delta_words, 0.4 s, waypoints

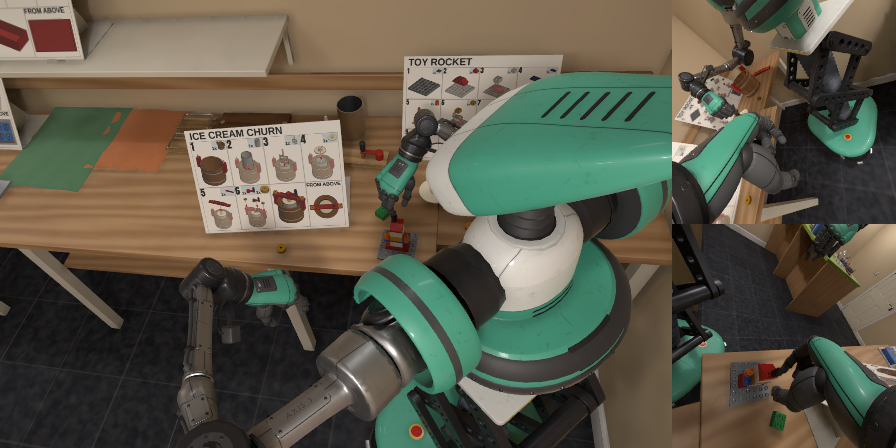R 41 929 738, -1 100 0, -75 0 -66, 12, tips 15 27 124, 15 65 125, 7 43 74, -10 40 66, -21 39 60. L -204 854 423, 0 100 0, -94 0 -35, 29, tips 15 -16 124, 15 -77 125, 6 -43 74, -10 -40 66, -22 -39 59. Base. Camera 1076, -10 79 60, 99 12 0

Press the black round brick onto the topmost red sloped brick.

R right 1 up 6 tipaway 0 open 1t500500500i500500501m500500500r500500500l500500500 L right 0 open 1t500500500i500500500m500499499r500500500l500500499 B500500500
